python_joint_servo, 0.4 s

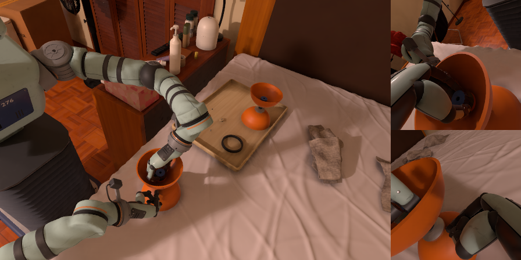R joints 83 33 -56 84 -122 47 -107, 620 111 54, -27 85 -45, 94 13 -33, 0, tips 18 37 67, 14 40 104, 5 37 62. L joints 94 54 -52 71 152 -110 -35, 613 147 112, 0 0 -100, 34 94 0, 19, tips 13 -23 104, 18 -56 105, 3 -55 105. Torso joints 80. Base. Camera 837 -127 687, -29 61 -74, 85 52 9
right.servo_j([1.452, 0.577, -0.973, 1.473, -2.129, 0.817, -1.871])
right.gripper.move(0.000)
right.move_thumb(0.018, 0.037, 0.067)
right.move_index(0.014, 0.040, 0.104)
right.move_middle(0.005, 0.037, 0.062)
left.servo_j([1.646, 0.935, -0.902, 1.236, 2.646, -1.916, -0.603])
left.gripper.move(0.019)
left.move_thumb(0.013, -0.023, 0.104)
left.move_index(0.018, -0.056, 0.105)
left.move_middle(0.003, -0.055, 0.105)
torso.move(0.080)
base.move(0.000, 0.000, 0.000)

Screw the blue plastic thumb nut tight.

right.servo_j([1.451, 0.565, -0.980, 1.460, -2.135, 0.815, -1.871])
right.move_thumb(0.018, 0.037, 0.068)
right.move_index(0.011, 0.062, 0.107)
left.servo_j([1.649, 0.933, -0.904, 1.228, 2.647, -1.920, -0.604])
left.gripper.move(0.030)
left.move_thumb(0.013, -0.016, 0.104)
left.move_index(0.018, -0.062, 0.105)
left.move_middle(0.003, -0.062, 0.105)
